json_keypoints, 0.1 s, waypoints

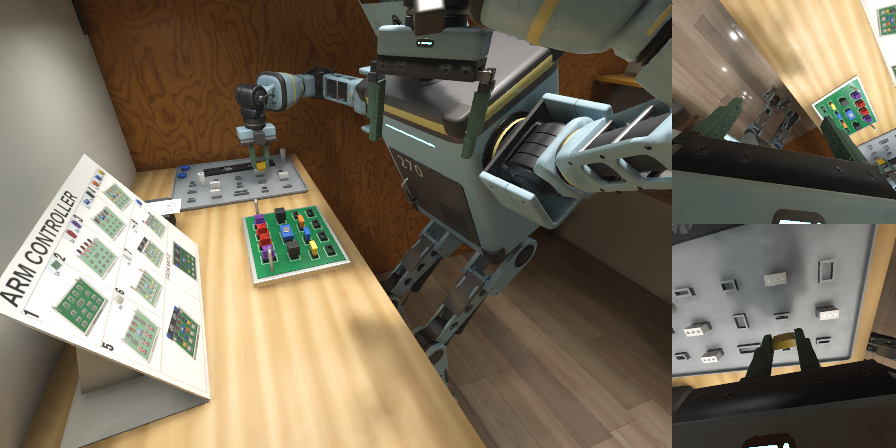R 397 -456 878, 0 0 -100, -100 4 0, 30. L 354 241 1160, 0 0 -100, 52 -86 0, 110. Base. Camera 630 556 1293, -38 -75 -54, -89 45 0
{"right": {"points": [396.9, -456.1, 998.3, 421.7, -457.0, 878.3, 371.9, -454.9, 878.3]}, "left": {"points": [354.2, 241.1, 1280.0, 387.7, 185.4, 1160.0, 320.4, 296.7, 1160.0]}, "base": [0.0, 0.0, 0.000]}

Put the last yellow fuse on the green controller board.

{"right": {"points": [395.1, -393.1, 1015.7, 413.5, -386.8, 895.5, 374.6, -399.7, 895.8]}, "left": {"points": [354.1, 240.7, 1279.9, 387.6, 185.1, 1159.8, 320.4, 296.3, 1159.9]}, "base": [-0.3, 0.1, 0.000]}
